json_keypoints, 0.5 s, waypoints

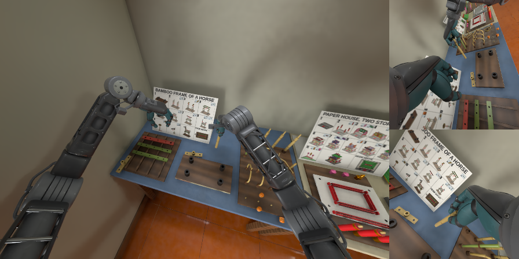R 647 -80 220, 0 0 -100, 100 8 0, 6, tips 16 34 124, 24 54 125, 6 56 126, -10 41 61. L 621 193 281, -1 0 -100, -35 94 0, 36, tips 15 -21 124, 24 -72 125, 6 -72 125, -10 -40 66. Base. Camera 237 7 715, 64 6 -76, 9 -100 0
{"right": {"points": [647.4, -80.1, 339.8, 634.3, -81.5, 219.8, 660.6, -79.3, 219.8], "thumb": [15.7, 33.6, 124.3], "index": [24.0, 54.4, 124.9], "middle": [6.3, 55.7, 126.1], "ring": [-10.1, 41.2, 61.4]}, "left": {"points": [621.4, 193.2, 400.7, 610.9, 219.4, 280.7, 630.5, 167.0, 280.6], "thumb": [14.7, -21.4, 124.3], "index": [23.6, -72.2, 125.2], "middle": [5.9, -72.3, 125.0], "ring": [-9.9, -40.2, 66.1]}, "base": [0.0, 0.0, 0.000]}

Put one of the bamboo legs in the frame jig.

{"right": {"points": [593.4, 35.8, 343.8, 583.7, 34.6, 223.8, 603.6, 36.3, 223.8], "thumb": [13.7, 38.6, 123.3], "index": [23.8, 53.6, 124.7], "middle": [6.1, 52.4, 124.7], "ring": [-10.1, 41.2, 60.4]}, "left": {"points": [621.4, 193.4, 400.7, 611.0, 219.5, 280.8, 630.5, 167.2, 280.7], "thumb": [14.7, -22.1, 123.9], "index": [23.6, -72.4, 125.3], "middle": [5.8, -71.6, 124.7], "ring": [-9.9, -39.8, 66.0]}}
